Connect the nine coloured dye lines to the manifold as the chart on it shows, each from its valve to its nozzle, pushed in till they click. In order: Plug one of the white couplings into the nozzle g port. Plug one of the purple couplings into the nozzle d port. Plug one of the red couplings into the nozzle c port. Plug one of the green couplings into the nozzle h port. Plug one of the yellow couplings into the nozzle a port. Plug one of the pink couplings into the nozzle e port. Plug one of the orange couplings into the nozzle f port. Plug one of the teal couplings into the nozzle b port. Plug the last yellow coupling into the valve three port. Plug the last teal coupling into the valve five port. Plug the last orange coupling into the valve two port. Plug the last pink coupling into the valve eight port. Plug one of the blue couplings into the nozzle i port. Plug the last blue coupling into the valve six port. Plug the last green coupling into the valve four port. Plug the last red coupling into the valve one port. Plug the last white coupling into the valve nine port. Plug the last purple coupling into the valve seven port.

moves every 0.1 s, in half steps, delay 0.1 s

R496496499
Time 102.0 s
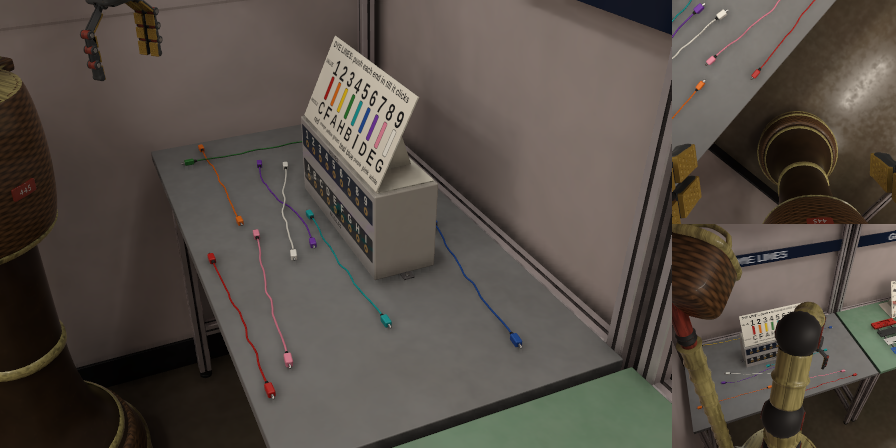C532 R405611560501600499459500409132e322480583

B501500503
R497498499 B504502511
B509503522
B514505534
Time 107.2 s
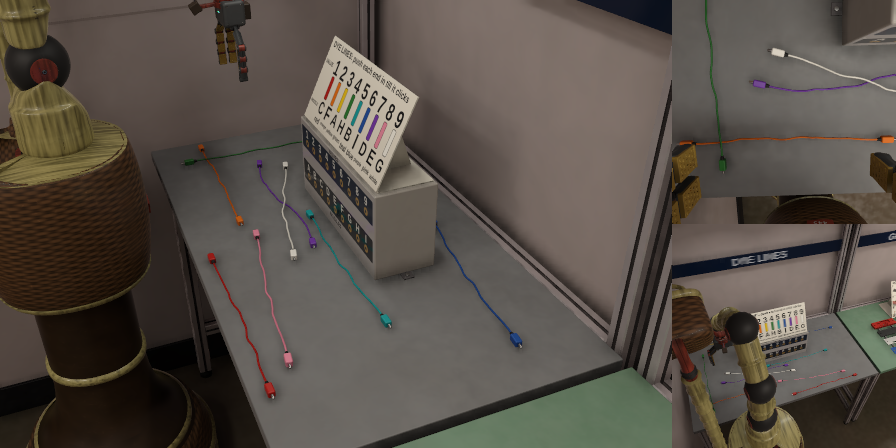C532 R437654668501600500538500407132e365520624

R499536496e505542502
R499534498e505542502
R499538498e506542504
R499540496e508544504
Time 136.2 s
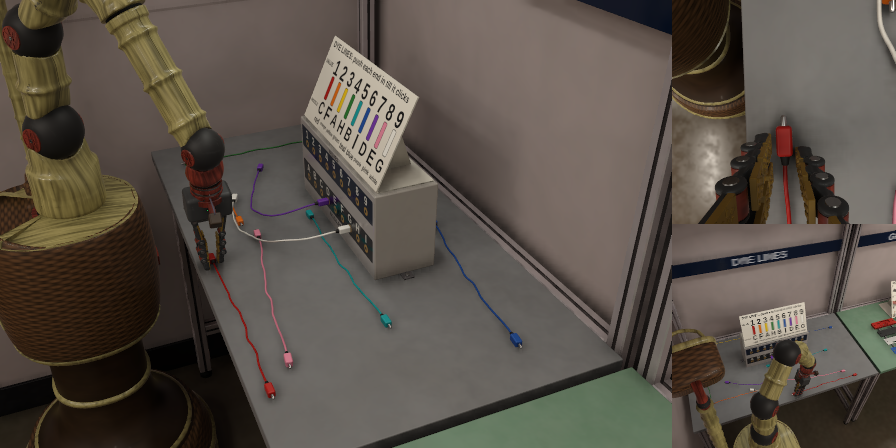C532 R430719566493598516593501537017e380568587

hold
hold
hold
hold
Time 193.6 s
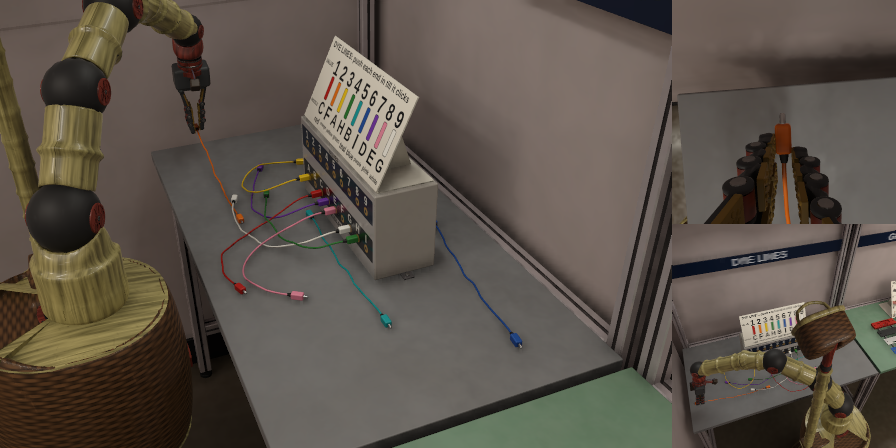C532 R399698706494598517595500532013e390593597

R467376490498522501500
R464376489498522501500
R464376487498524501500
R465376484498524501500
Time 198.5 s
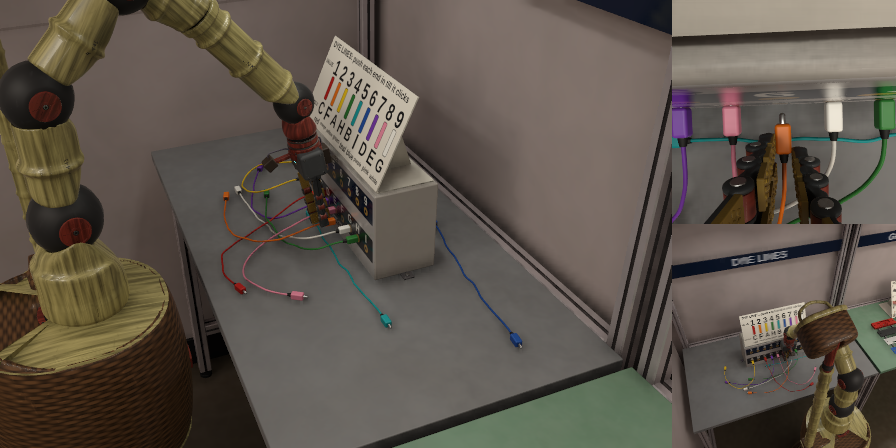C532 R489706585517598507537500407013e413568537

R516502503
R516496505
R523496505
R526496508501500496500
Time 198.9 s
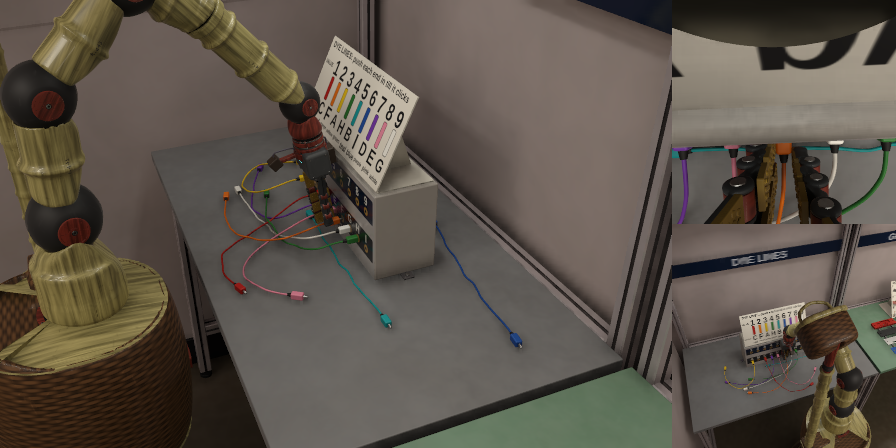C532 R491707586516599507537501407013e416569538

R526496508
R526494508
R518494504
R508494499
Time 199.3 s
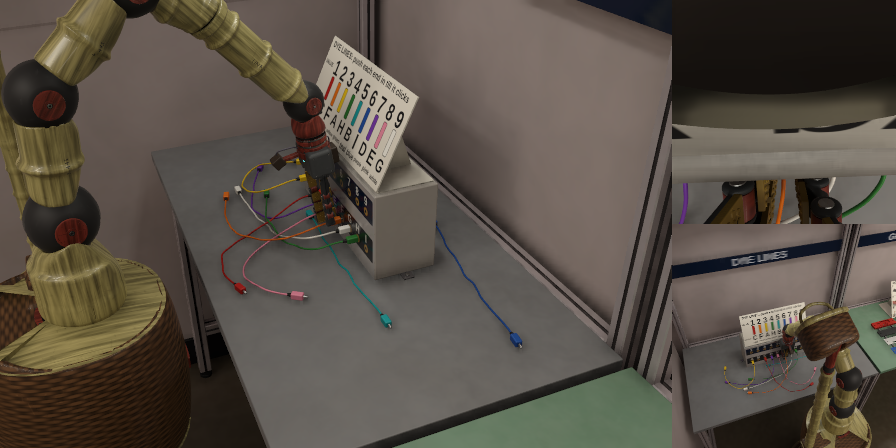C532 R492707587514599506537500407013e418570540

R506494498
hold
hold
R506494500501502496511
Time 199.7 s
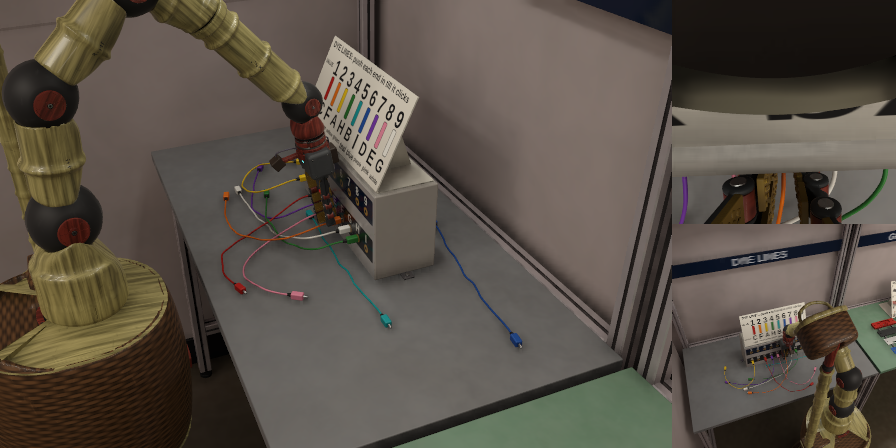C532 R492707587516599507537501407013e416569539

hold
hold
hold
hold
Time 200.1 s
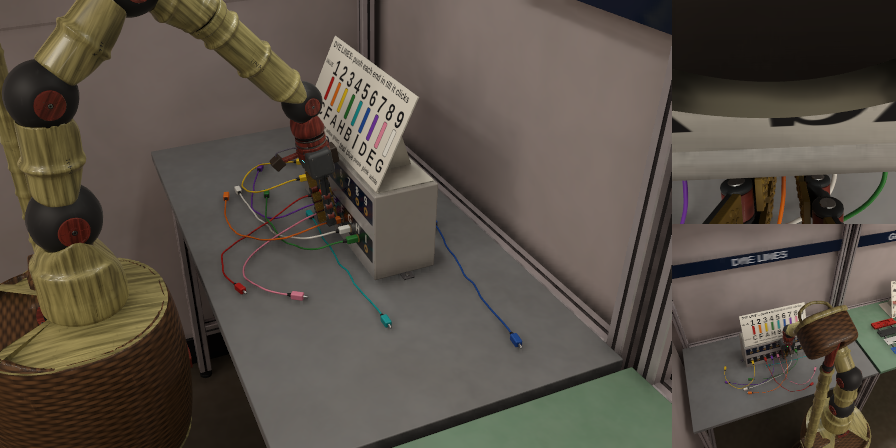C532 R493707587517598507537500407017e416569539

hold
hold
R497496497
hold
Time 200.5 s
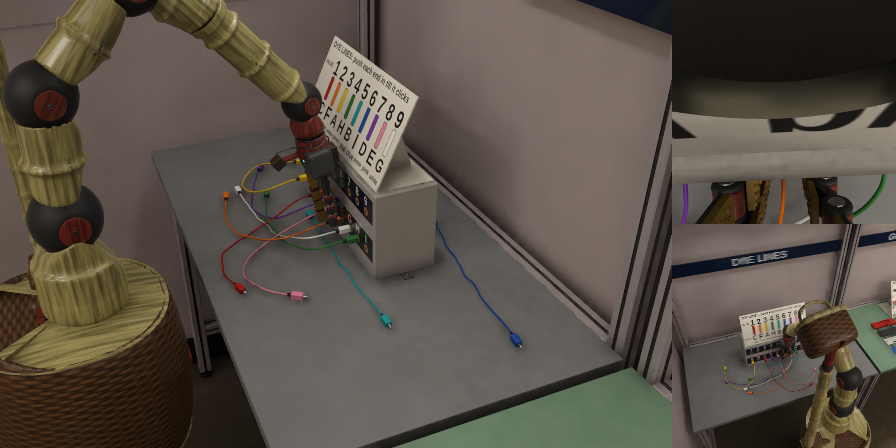C532 R493706587518598507536500407024e416569539

hold
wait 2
R496496495
hold
hold
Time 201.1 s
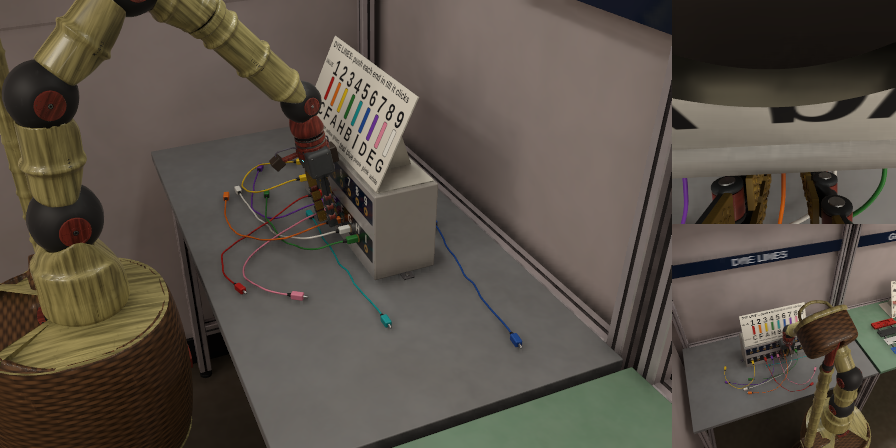C532 R493706587518598507536500407024e415569539

hold
R499496498501500502476
hold
hold
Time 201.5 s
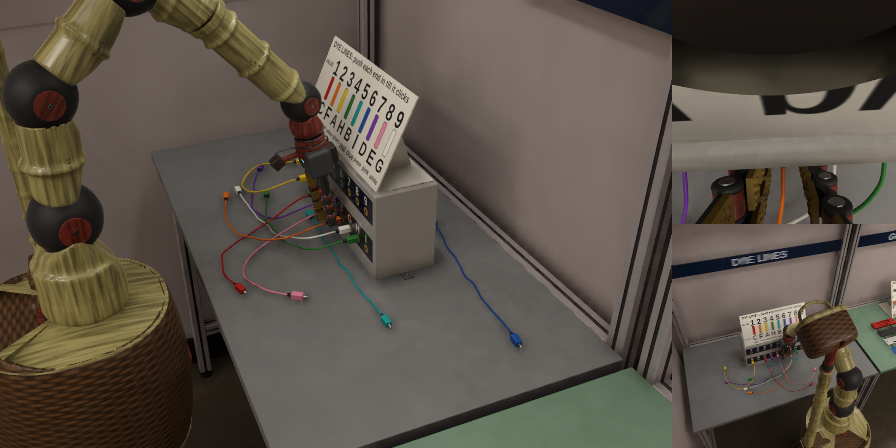C532 R493706587517598507536500407024e415569538

hold
hold
hold
hold
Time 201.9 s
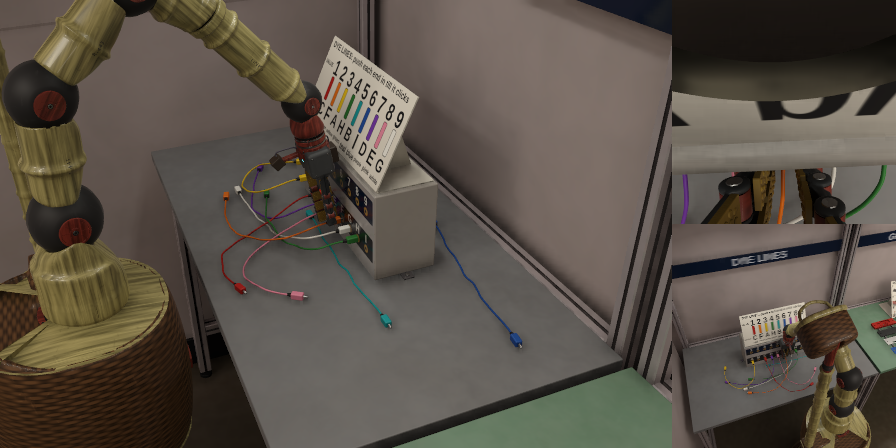C532 R493706587517598507536500407014e415569538

R499498496
hold
hold
hold
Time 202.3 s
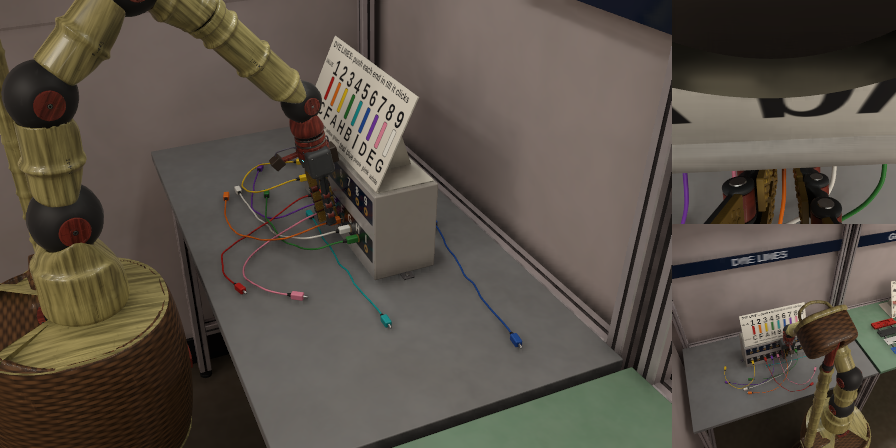C532 R493706587517598507536501407013e415569538

hold
R508498499
R516498503
R521498506
R521498506
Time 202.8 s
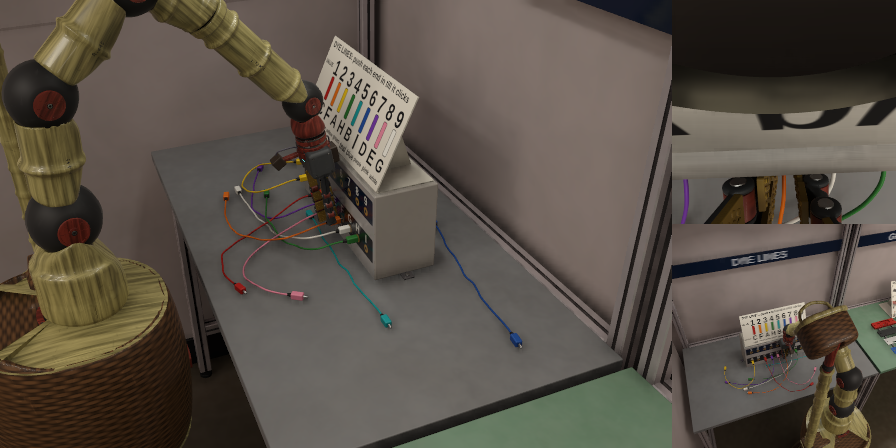C532 R493706587516599507537501407013e417569539

R513498502502500495500
R504498499
hold
hold
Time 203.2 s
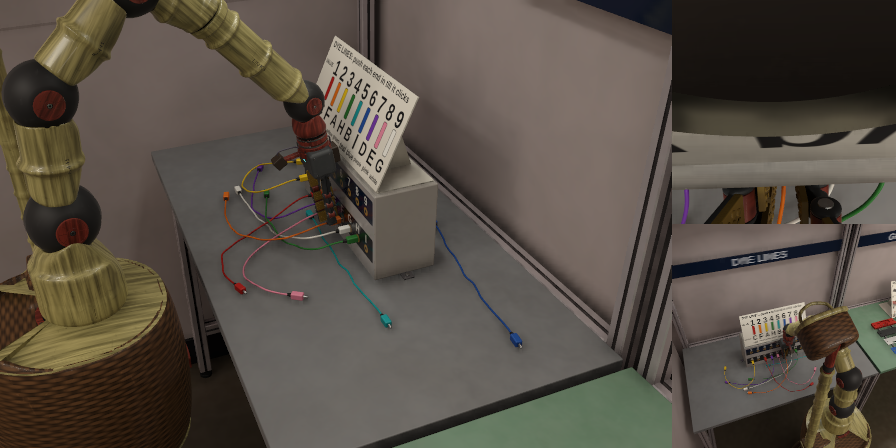C532 R493706587516598507537501407013e417569539

R511496501
R516496503
R521496506
R525498506
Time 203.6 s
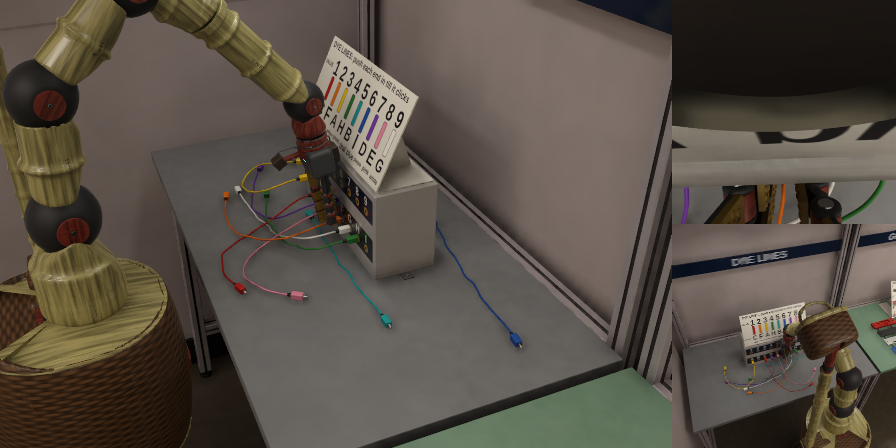C532 R493706587515599507537501407013e417569539

R525498506
hold
hold
R506498500
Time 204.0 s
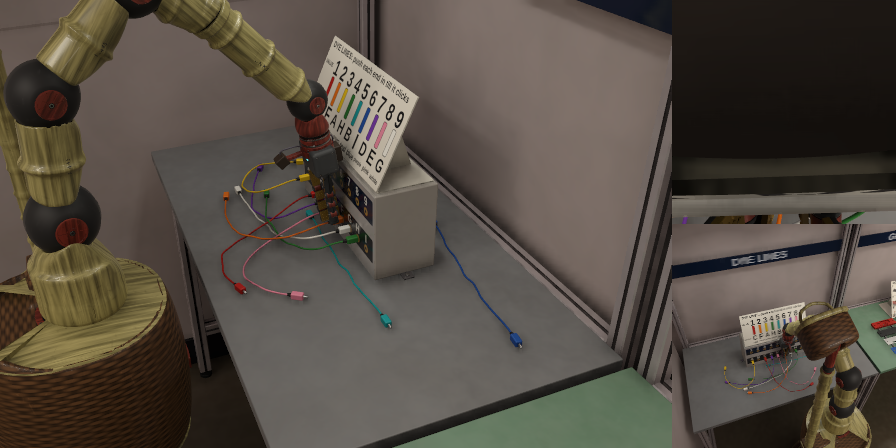C532 R494706587515599507537501407013e418570540

R497498497
R496498495
hold
hold
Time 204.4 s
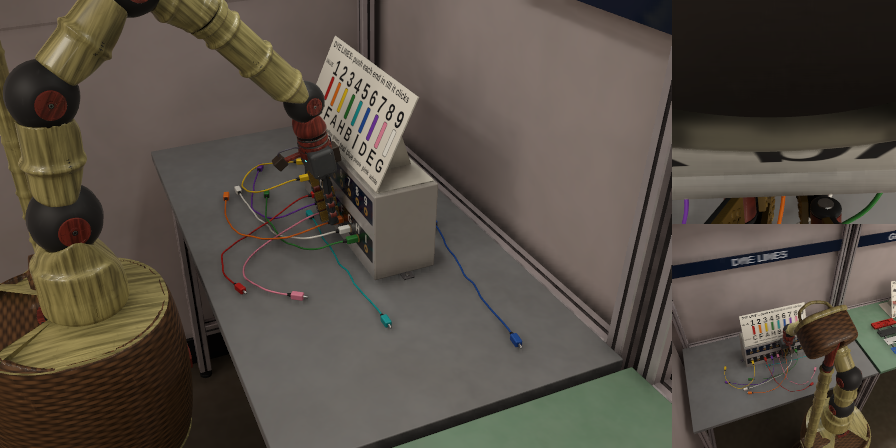C532 R494706587517598508537501407013e416569539

R497496497499502498511
hold
hold
hold
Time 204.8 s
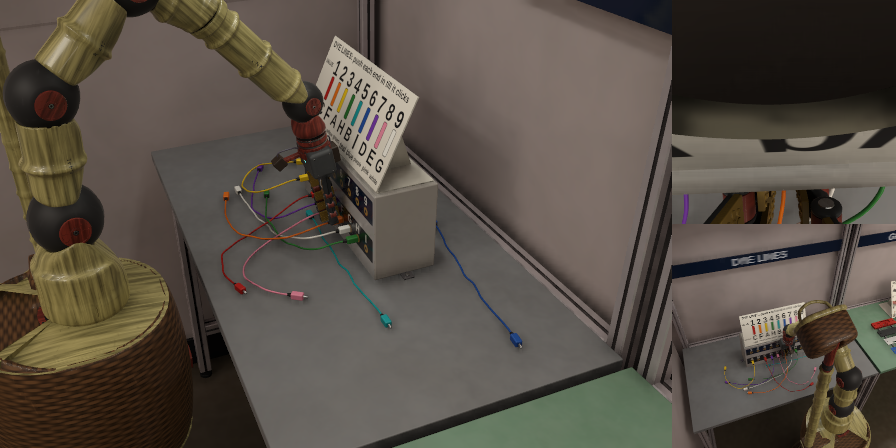C532 R494706587518598507537501407015e416569539

hold
R499498498
R492486494
R477462489
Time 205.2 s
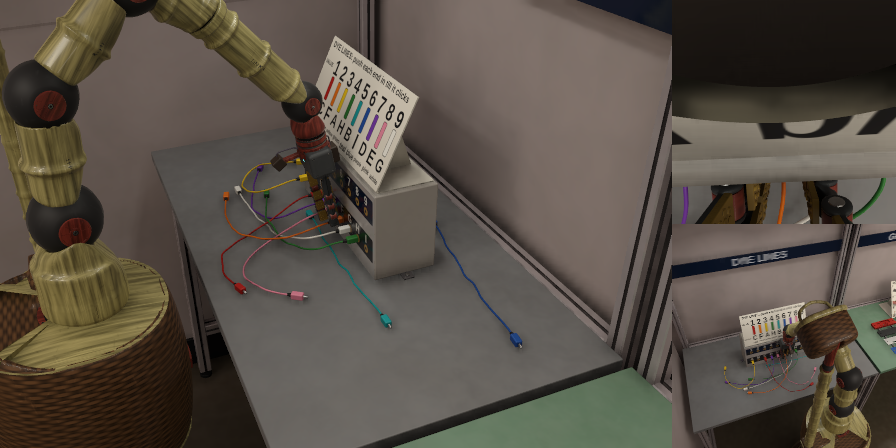C532 R494706587518598507536500407024e416569539

R470444468500508500500
R476440436501524502500
R492450410501538502500
R510464393501550502500
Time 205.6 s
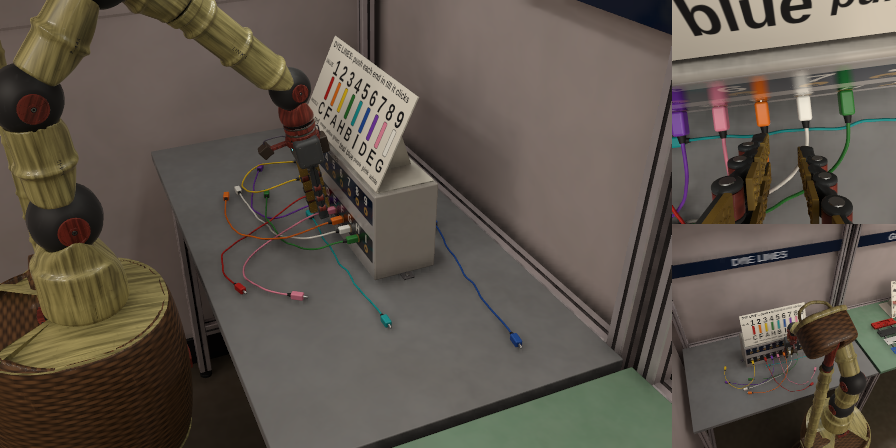C532 R489696578518598506526501403024e407564532

R519476383501558502500
R525482382501560502500
R527484381500560500500
R527486381500560500500
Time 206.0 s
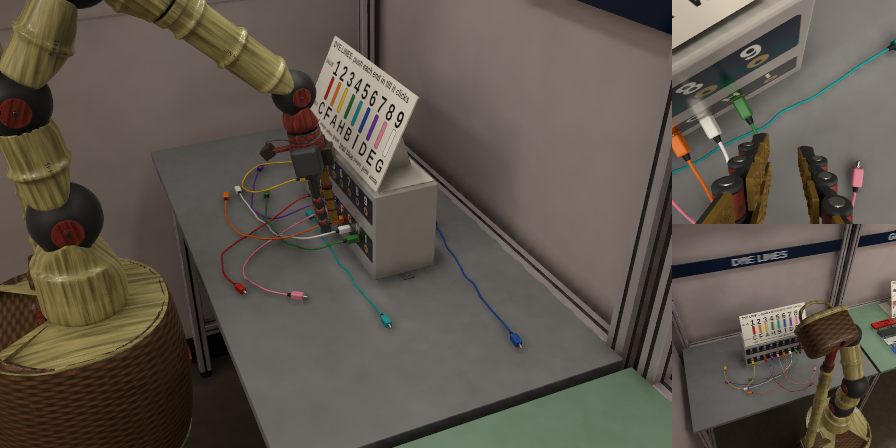C532 R493691554518598501485503401024e402561524

R528490383500560500500
R531492386498562501500
R533496393498562501500
R537500403499560498500
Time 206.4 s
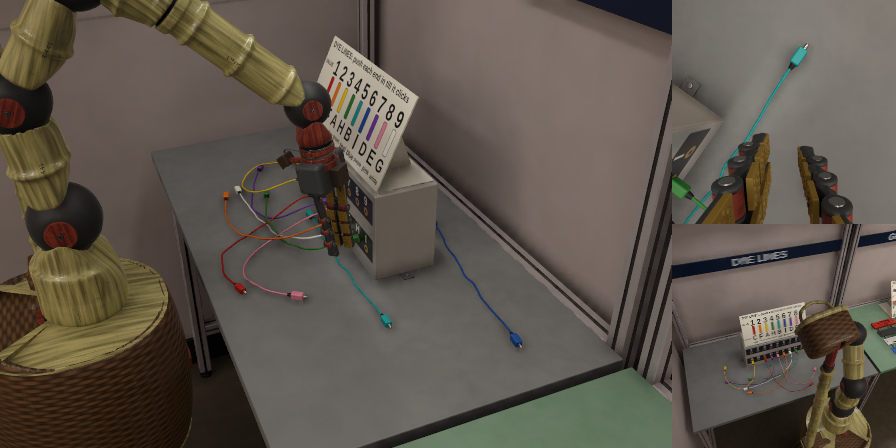C532 R499689530516598494444504417024e403561519

R542510418499560498500
R550524441497560499500
R557544470497558499500
R561564500499552498500
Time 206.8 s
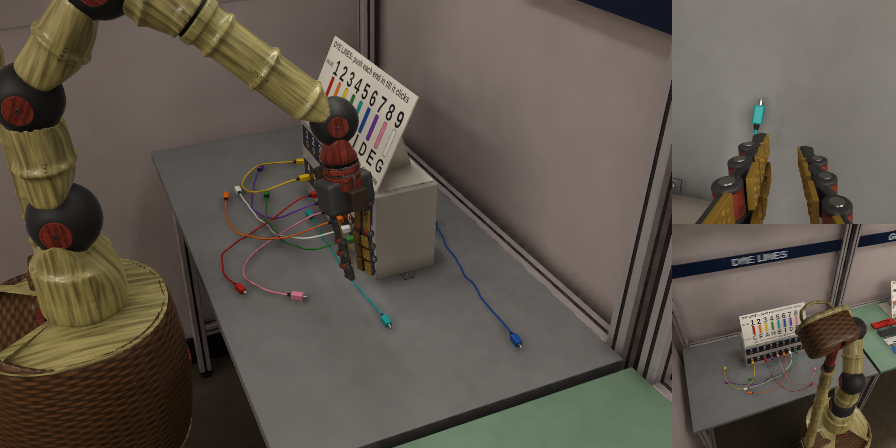C532 R509693515513599488414505448024e413564517

R548568515499538498500
R525562512499520498500
R508540504499508496500
R498516501
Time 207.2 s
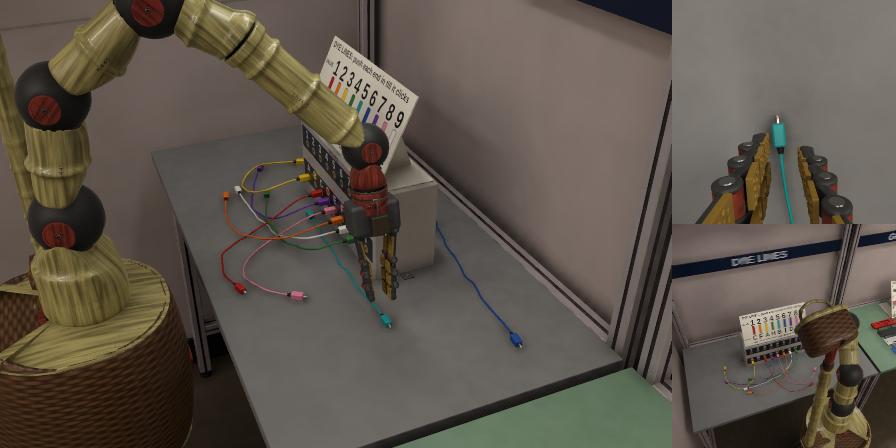C532 R518707517509599486405505470024e429572519

hold
R498498501500500500500
hold
hold
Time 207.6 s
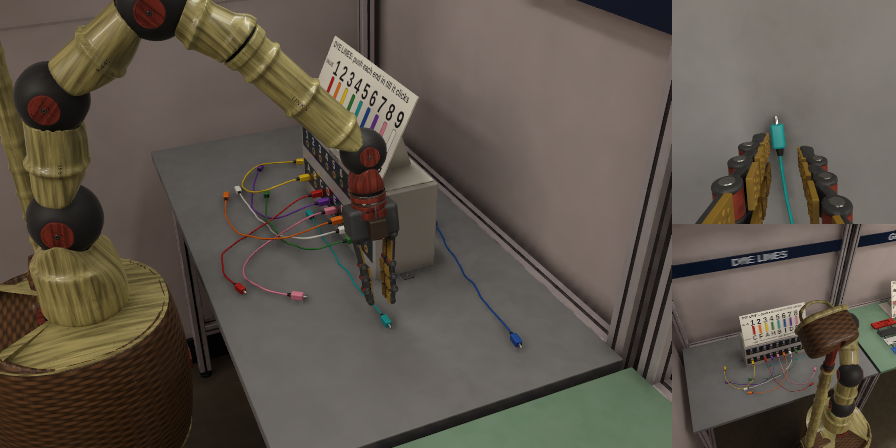C532 R517708517510598485405505470024e430573519

R504518501499494503500
R508536504498490507500
R506542504498490507500
R506532504497494503500
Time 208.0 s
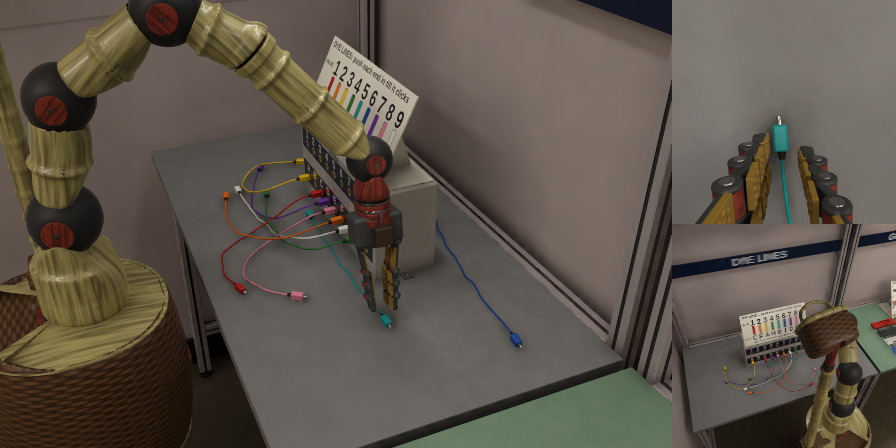C532 R519714518507599485406502466024e434575520

R500520500498496501500
R498512501
R497504499
hold
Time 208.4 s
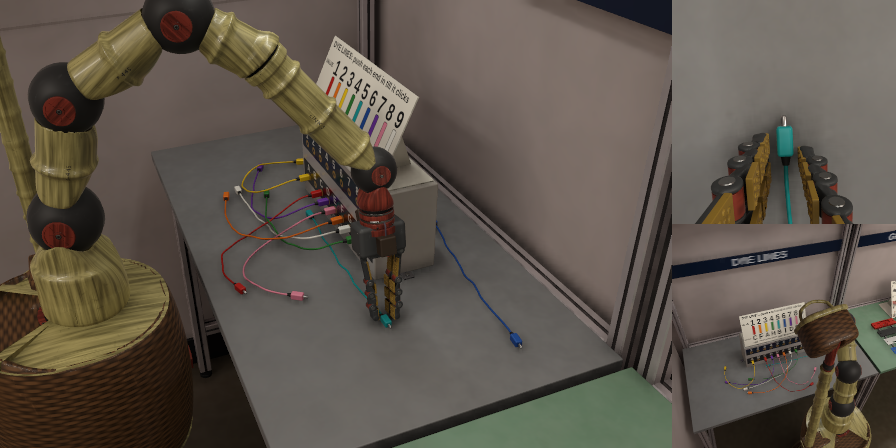C532 R519719518507598484407500463024e438579521

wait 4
R499496503
hold
hold
hold
